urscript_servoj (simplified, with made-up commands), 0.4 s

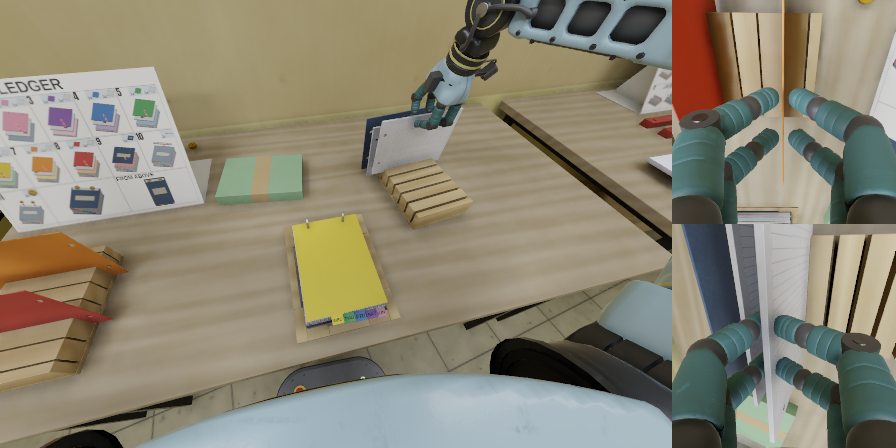R joints -42 133 46 87 -65 70 18, 574 -298 172, 31 5 -95, -94 -15 -32, 0, tips 19 -14 134, 19 0 124, -19 0 124, -19 -15 132. L joints 6 115 1 94 -64 95 7, 393 485 180, 0 0 -100, 100 4 0, 6, tips 18 11 131, 19 -11 131, -19 -12 131, -19 11 131. Torso joints 605. Base. Camera 126 -12 446, 58 -11 -80, -18 -98 0
right: servoj([-0.7327, 2.3157, 0.8048, 1.5103, -1.1362, 1.2217, 0.3171])
right: rq_move(255)
right: set_thumb([0.019, -0.014, 0.134])
right: set_index([0.019, 0.000, 0.124])
right: set_middle([-0.019, 0.000, 0.124])
right: set_ring([-0.019, -0.015, 0.132])
left: servoj([0.0964, 2.0120, 0.0256, 1.6468, -1.1214, 1.6535, 0.1223])
left: rq_move(241)
left: set_thumb([0.018, 0.011, 0.131])
left: set_index([0.019, -0.011, 0.131])
left: set_middle([-0.019, -0.012, 0.131])
left: set_ring([-0.019, 0.011, 0.131])
set_torso([0.605])
set_base([0.000, 0.000, 0.0000])

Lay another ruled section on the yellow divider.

right: servoj([-0.6780, 2.3565, 0.8505, 1.4335, -1.0214, 1.3806, 0.3701])
right: rq_move(254)
right: set_thumb([0.019, 0.000, 0.129])
right: set_index([0.019, -0.006, 0.121])
right: set_middle([-0.019, -0.005, 0.122])
right: set_ring([-0.019, -0.004, 0.128])
left: servoj([0.0939, 2.0121, 0.0267, 1.6460, -1.1211, 1.6527, 0.1221])
left: rq_move(240)
left: set_index([0.019, -0.012, 0.131])
left: set_ring([-0.019, 0.012, 0.131])
